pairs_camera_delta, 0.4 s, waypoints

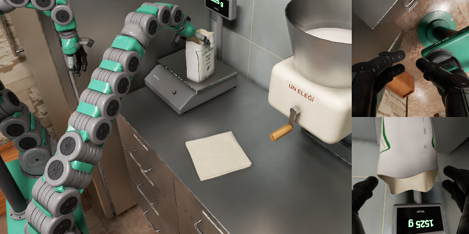R 82 -321 1506, 46 17 87, -79 -37 49, 96, tips 0 -57 145, 12 56 147, -12 56 147. L -364 -178 1386, 7 75 66, -18 66 -73, 15, tips 0 17 145, 12 -16 147, -12 -16 147. Camera 1966, -6 -75 -66

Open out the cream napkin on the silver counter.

R: position x=-25 y=+38 z=-67 rotation rx=-1.8 ry=+1.1 rz=+6.6 grip=-19 thumb thumb_x=+0 thumb_y=+14 thumb_z=+1 index index_x=+0 index_y=-11 index_z=+1 middle middle_x=+0 middle_y=-11 middle_z=+1 | L: rotation rx=+0.1 ry=+0.0 rz=+0.0 thumb thumb_x=+0 thumb_y=+0 thumb_z=+0 index index_x=+0 index_y=+0 index_z=+0 middle middle_x=+0 middle_y=+0 middle_z=+0
